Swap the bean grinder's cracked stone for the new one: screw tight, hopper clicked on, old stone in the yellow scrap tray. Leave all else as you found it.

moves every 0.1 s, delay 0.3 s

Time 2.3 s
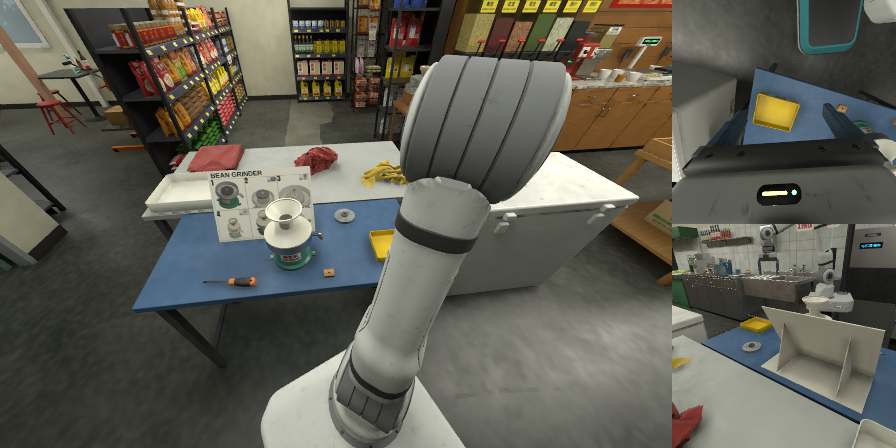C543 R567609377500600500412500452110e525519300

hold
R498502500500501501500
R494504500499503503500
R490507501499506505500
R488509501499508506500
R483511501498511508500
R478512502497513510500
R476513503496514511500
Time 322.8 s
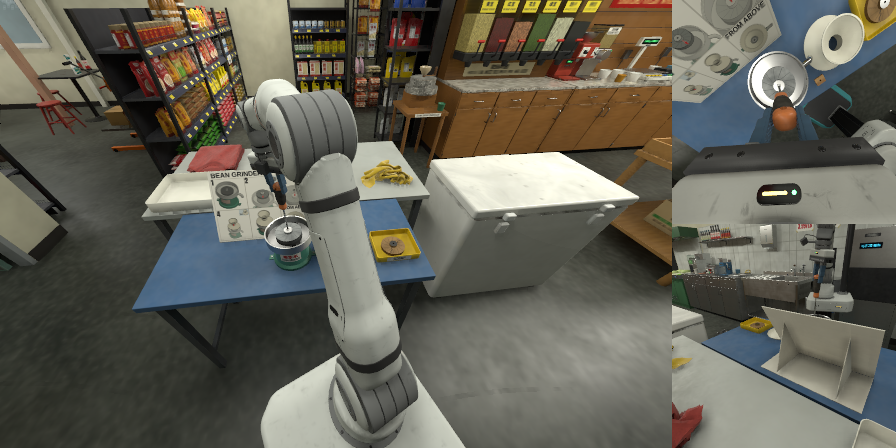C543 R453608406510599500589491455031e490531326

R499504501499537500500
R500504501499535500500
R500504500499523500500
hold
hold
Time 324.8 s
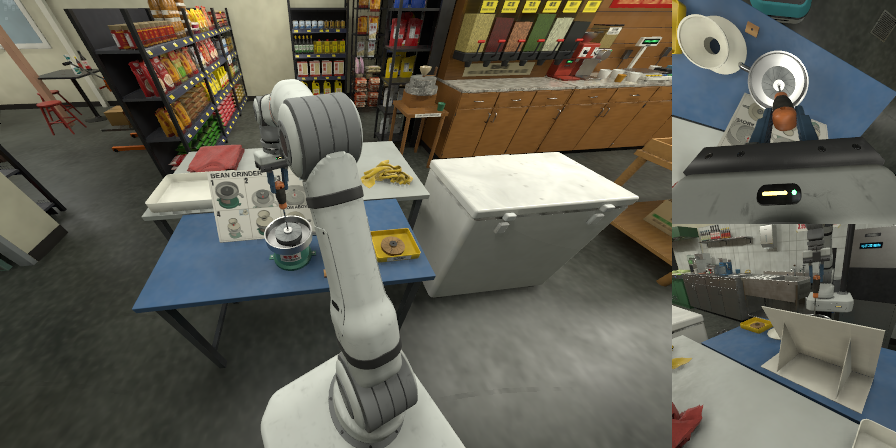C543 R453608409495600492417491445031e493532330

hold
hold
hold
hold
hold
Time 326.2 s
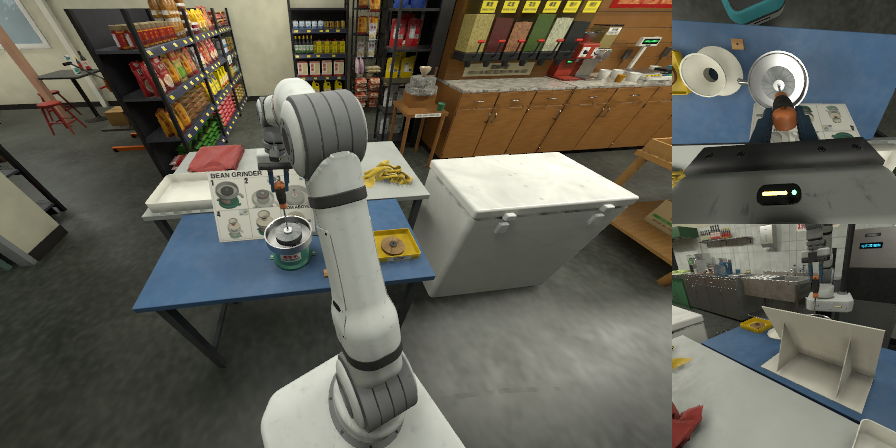C543 R454608409492600494404491475031e494531328

R500508500499515500500
R500508500499513501500
hold
R499508500
hold
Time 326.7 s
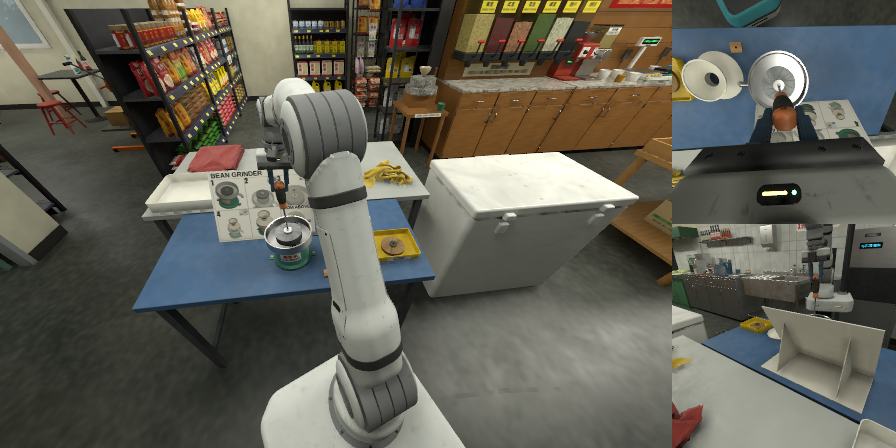C543 R454608409492600495402492484031e494531328

R499508500499503500500
R499508500499509500500
R499508500499515500500
R499508500499513501500
hold
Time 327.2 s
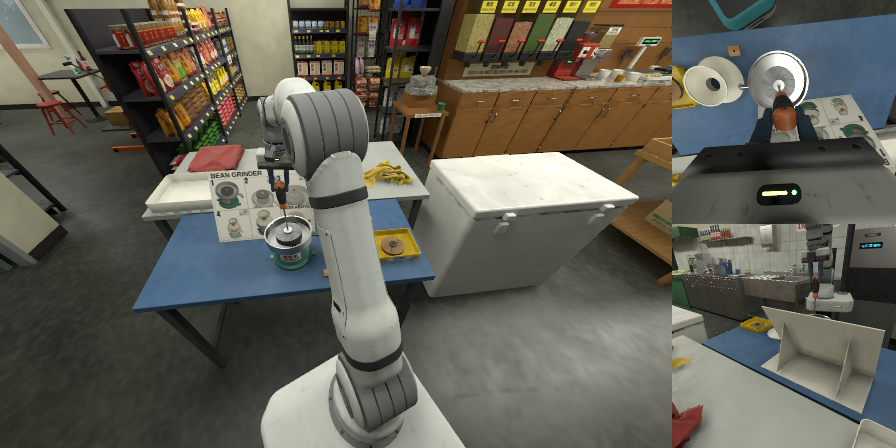C543 R454608409492600495401491490031e494530328

hold
R499508500
R499508500499503501500
R499508500499510501500
R499508500499516501500
R499508500499513501500
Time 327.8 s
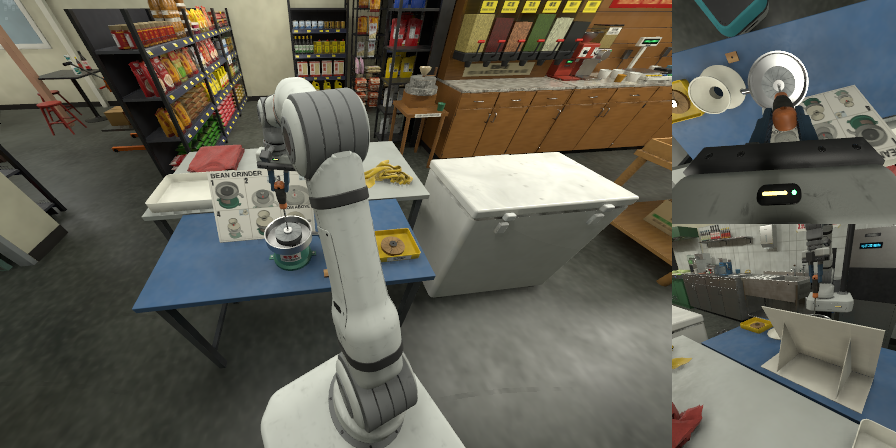C543 R454608409491600496400491502031e494530327

hold
R499508500
hold
hold
hold
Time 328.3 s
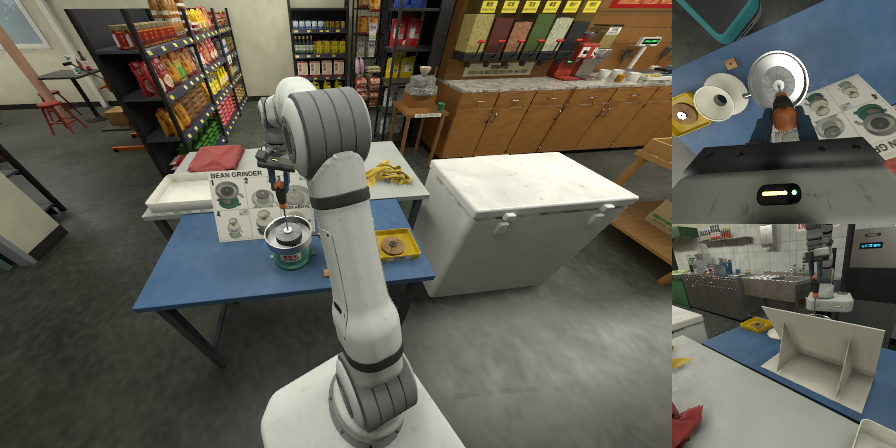C543 R454608409491600498402491515031e495530327

hold
hold
hold
R499509500
hold
R499510500
R498510501
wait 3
R499510500500508500500
R499510500499513500500
R499510500499511501500
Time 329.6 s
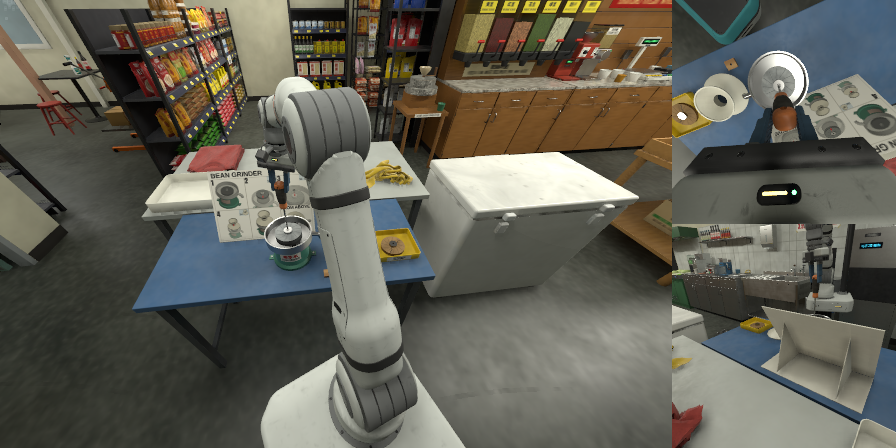C543 R454608409491600497402491515031e494530327

R499510500499506501500
hold
hold
R499510501499508501500
R500510501499513501500
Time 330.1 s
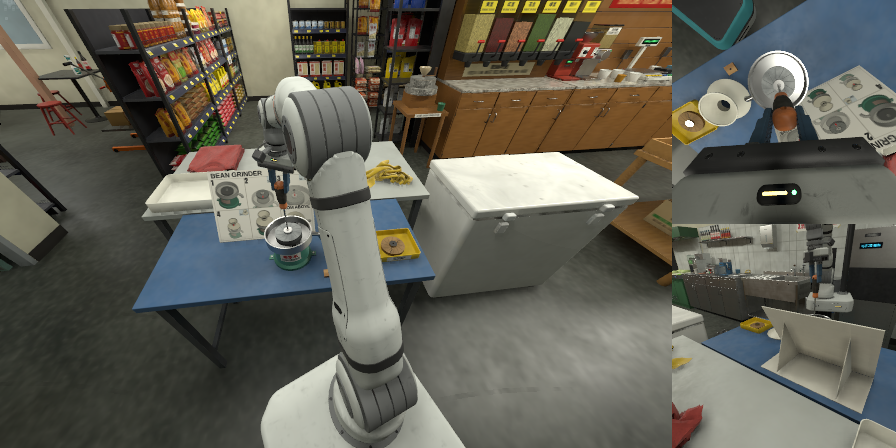C543 R454608409491600499404491525031e495529326

R500510500499512501500
R499510500
hold
hold
hold
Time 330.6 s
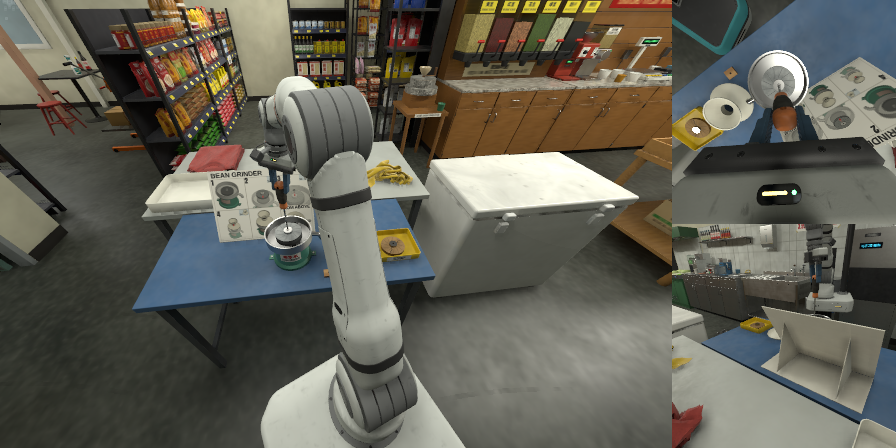C543 R455608409490600500407491534032e495529326

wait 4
R499508500499501500500
R499505500500500500500
R499503500
R499499500
R499493500
R499486499500502501500
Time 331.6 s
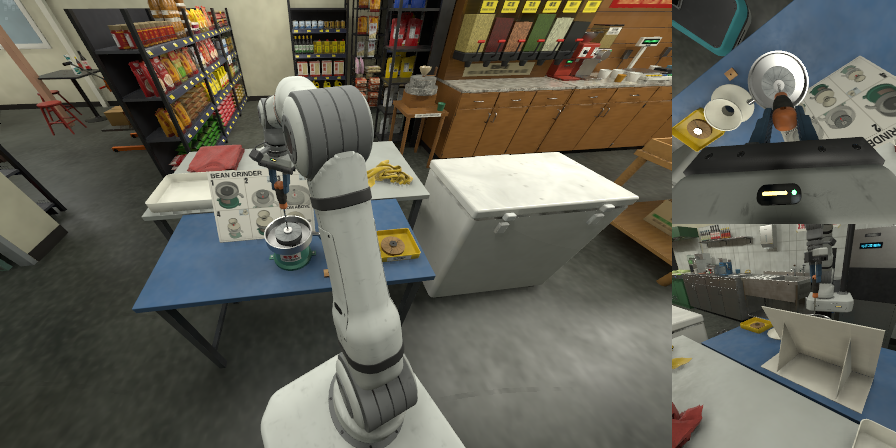C543 R455608409491600499407491535032e495529325

R498476499500505501500
R496466498500509502500
R493467496499514502500
R489484496496516501500
R485493496495518501500
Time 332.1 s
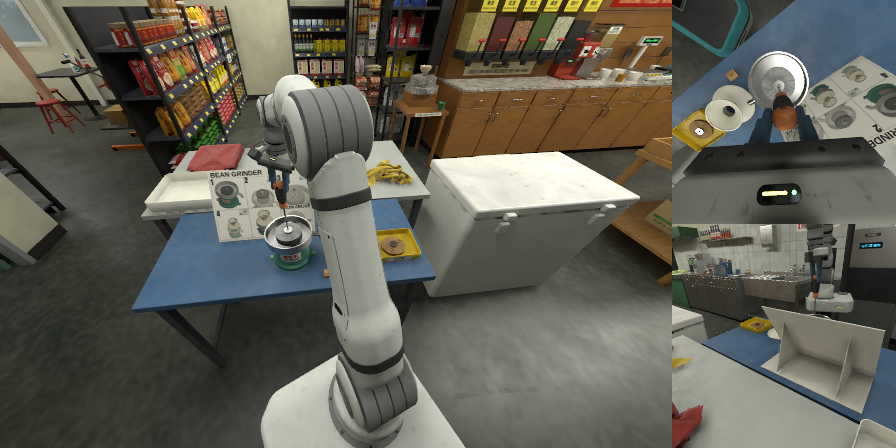C543 R454606408491600499407492537032e495529324

R485494494496518501500
R486495493497518502500
R485496494497519502500
R485498495496519502500
R485498495496518502500
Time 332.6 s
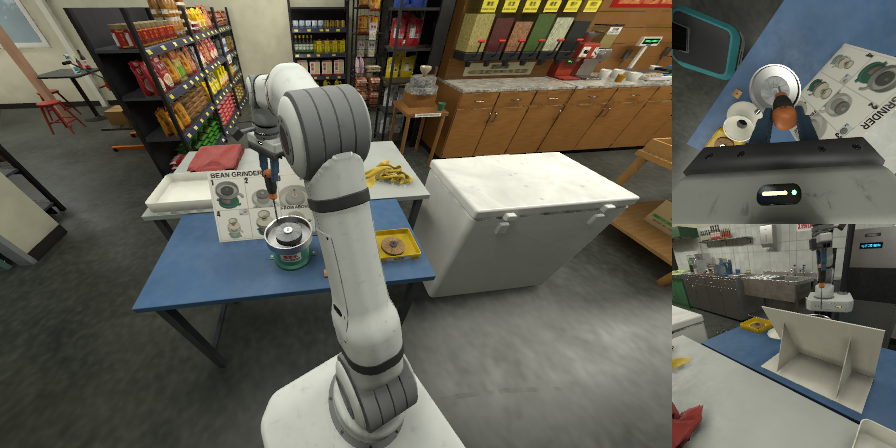C543 R448596407488599497422492562032e494529324

R485501495496518503500
R484503494496518504500
R483506492496518505500
R482509490496517506500
R481514487496517508500
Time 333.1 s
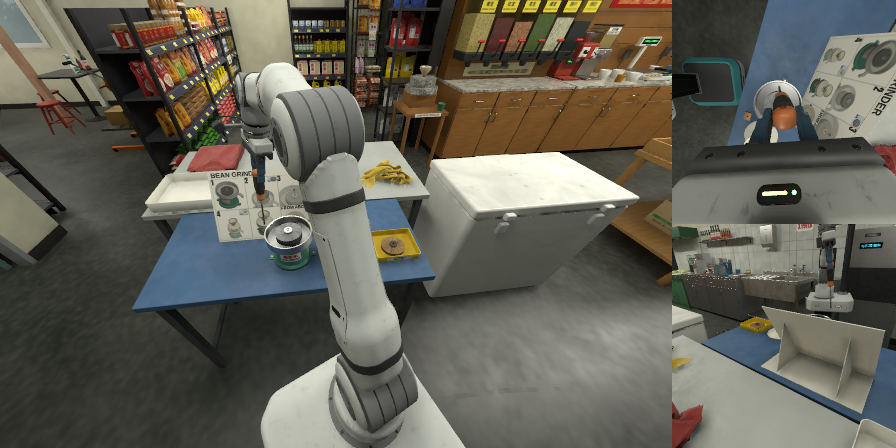C543 R441595404483598496447495585032e492529324

R481519485497516509500
R481525483497514511500
R481530481497512514500
R481534480498510515500
R482535480499508515500
